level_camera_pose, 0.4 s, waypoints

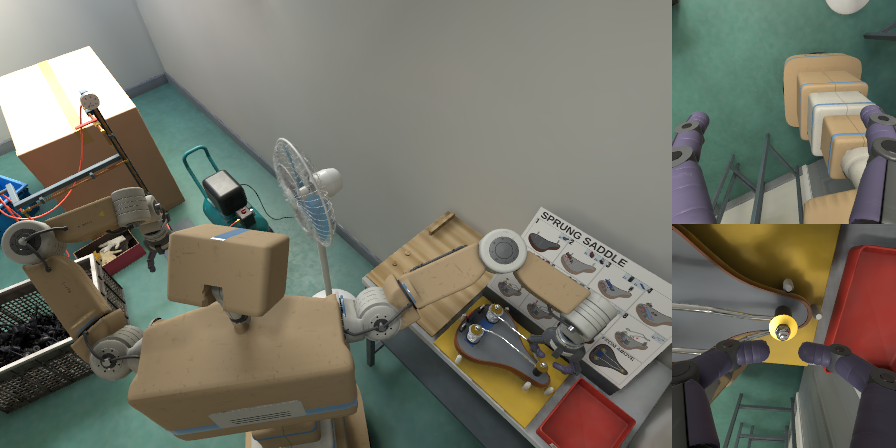R 474 1058 382, 0 100 0, 70 0 -72, 22, tips 0 -19 130, 0 19 131. L -519 938 643, 0 100 0, 99 0 13, 126, tips 0 75 146, 0 -74 147. Base. Camera 1203, -5 77 63, 100 7 0
R619765346500600500570500428022t500500500i500500500 L370735411500600500599500513126t500500500i500500500 B500500500

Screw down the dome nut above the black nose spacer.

R618764345500600500595500468022
